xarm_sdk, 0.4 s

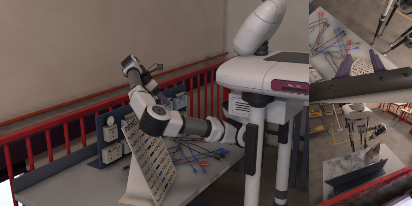R 587 4 383, -43 -47 -77, -79 61 7, 44. Base. Camera -312 1185 824, 60 -74 -29, -78 -62 -4
arm.set_servo_cartesian([587.3, 4.2, 383.5, 174.9, -39.2, -124.5])
arm.set_gripper_position(344)
base.move(0.0, 0.0, 0.0)

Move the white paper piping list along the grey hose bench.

arm.set_servo_cartesian([630.3, 53.4, 404.3, 164.3, -36.1, -90.3])
base.move(0.0, -0.1, 0.0)
